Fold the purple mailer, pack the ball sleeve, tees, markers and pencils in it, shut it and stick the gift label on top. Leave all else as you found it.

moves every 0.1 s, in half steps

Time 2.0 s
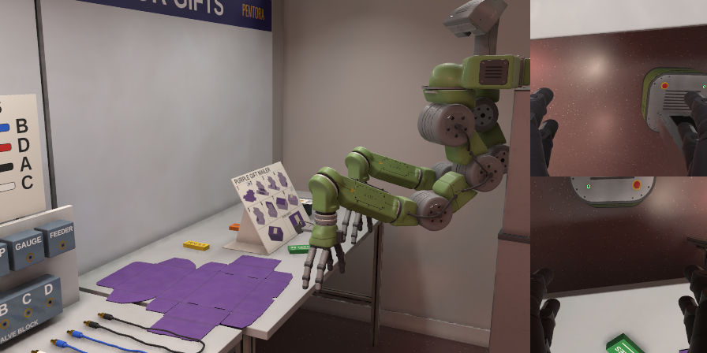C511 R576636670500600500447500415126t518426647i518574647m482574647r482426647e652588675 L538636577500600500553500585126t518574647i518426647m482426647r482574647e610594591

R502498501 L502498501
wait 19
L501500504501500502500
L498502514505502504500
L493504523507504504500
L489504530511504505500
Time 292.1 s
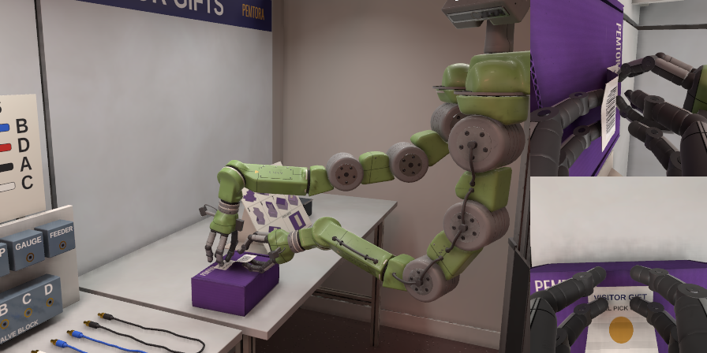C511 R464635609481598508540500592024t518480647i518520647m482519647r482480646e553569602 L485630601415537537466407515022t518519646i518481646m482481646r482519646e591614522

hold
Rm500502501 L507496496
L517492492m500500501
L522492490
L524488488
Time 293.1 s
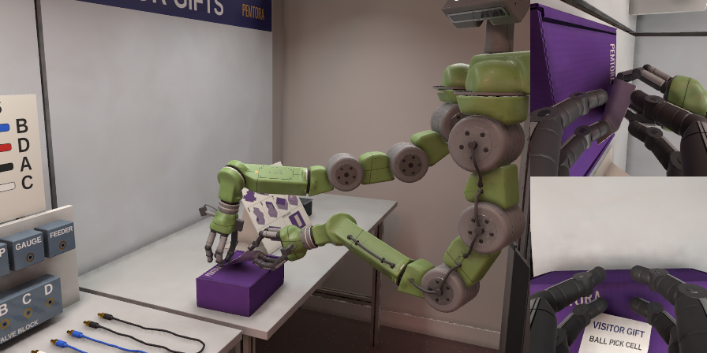C511 R464635609481598508540500592024t518480647i518520647m482519646r482479646e553569602 L492623588415537537466407515022t518519646i518481646m482483646r482519646e599616512

Rm500504502 L494494479
hold
Lm500499500
Rm500504502 Lm500498501
Rm500505502
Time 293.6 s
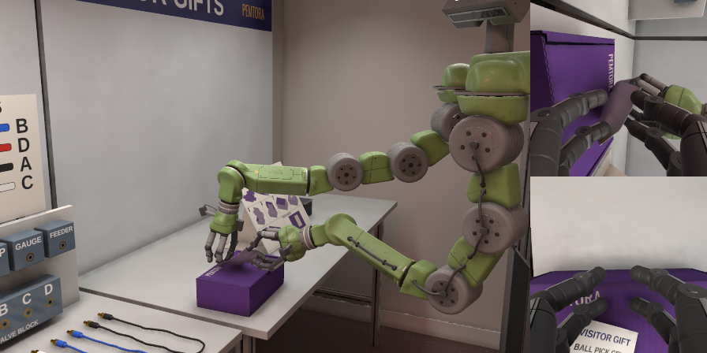C511 R464635609481598508540500592024t518480647i518520647m482519646r482480647e553569602 L492623585415537537466407515022t518519646i518481646m482484645r482519646e600616511

Lm500497502
hold
Lm500498501
Rm500506502r500497502
R506514502
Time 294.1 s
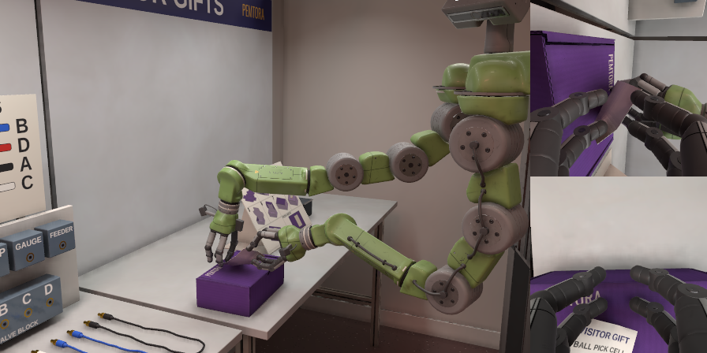C511 R464635609481598508540500592024t518480647i518520647m482519646r482480647e553569602 L492623585415537537466407515022t518519646i518481646m482481647r482519646e600616511

R506508502 Lm500499500
R506498502
R501486504m500506501
R498470508
R496454507m500499499r500501499
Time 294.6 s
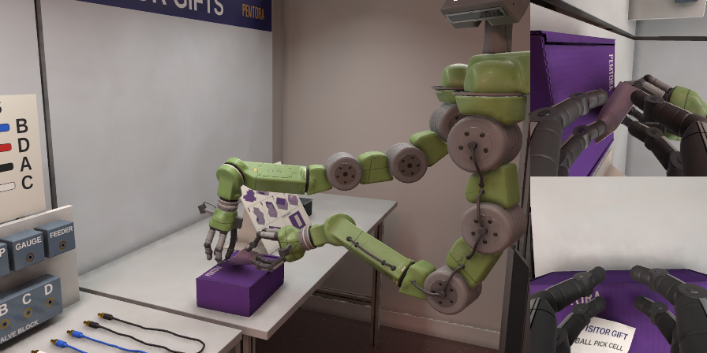C511 R464632610481598508540500592024t518480647i518520647m482525648r482477648e553568602 L491623586415537537466407515022t518519646i518481646m482480647r482519646e600616511

R497446503m500496499r500502498
R498442501 Lm500501500
R499448502500502500500m500497499r500501499
R502466501
hold
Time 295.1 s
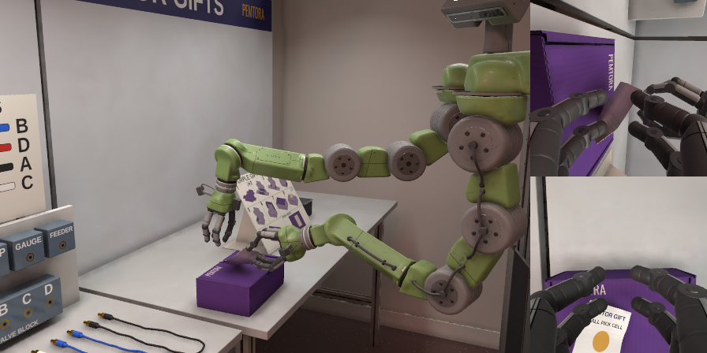C511 R462620611481598508540500592024t518480647i518520647m482521647r482480646e552563603 L491623586415537537466407515022t518519646i518481646m482481647r482519646e600616511

hold
R502498499 L502498501
hold
L502496501
L499488504
